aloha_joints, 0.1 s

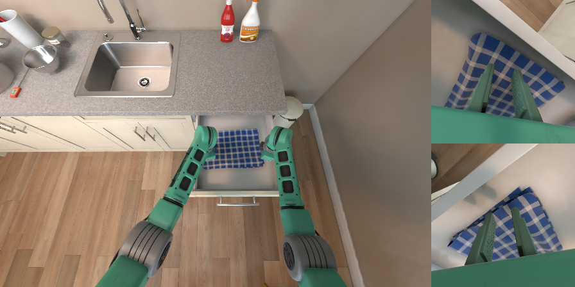R joints 2 5 26 54 150 101 75, 505 -250 44, 3 2 -100, -95 31 -2, 28. L joints -22 13 27 44 149 100 100, 500 41 53, 0 1 -100, 94 34 0, 30. Torso joints 484. Base. Head 0 69. Camera 256 0 851, 36 0 -93, 0 -100 0
[-0.376, 0.222, 0.467, 0.760, 2.597, 1.745, 1.754, 0.29, 0.037, 0.083, 0.451, 0.950, 2.619, 1.758, 1.306, 0.26, 0.484, 0.000, 0.000, 0.000, -0.002, 1.201]

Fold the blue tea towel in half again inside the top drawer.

[-0.376, 0.223, 0.467, 0.760, 2.597, 1.744, 1.755, 0.29, 0.055, 0.008, 0.466, 1.031, 2.670, 1.751, 1.426, 0.21, 0.484, 0.000, 0.000, 0.000, -0.002, 1.200]
